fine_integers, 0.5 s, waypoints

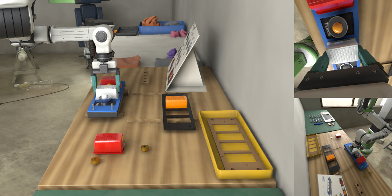R 491 345 80, 1 -1 -100, 98 18 1, 85. Base. Camera 937 -939 533, -20 92 -35, 98 20 -3
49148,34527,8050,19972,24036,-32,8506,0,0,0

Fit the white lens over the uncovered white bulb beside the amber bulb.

49232,34485,7790,20046,24127,-4,9400,7,-6,0
